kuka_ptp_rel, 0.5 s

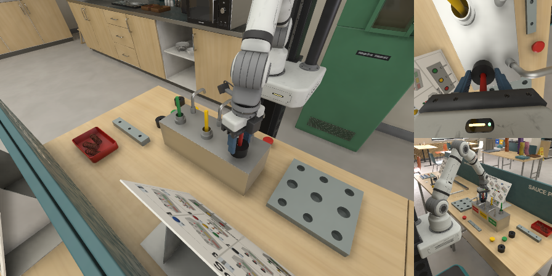R joints -17 33 107 0 40 119, 554 153 161, 0 0 -100, -98 20 0, 52. Torso joints 580. Base. Camera 903 322 556, -55 -46 -70, -63 78 -2

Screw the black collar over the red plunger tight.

PTP_REL {A1 0.16, A2 0.28, A3 -0.43, A4 0.21, A5 0.50, A6 31.70}
GRIP(42.6)
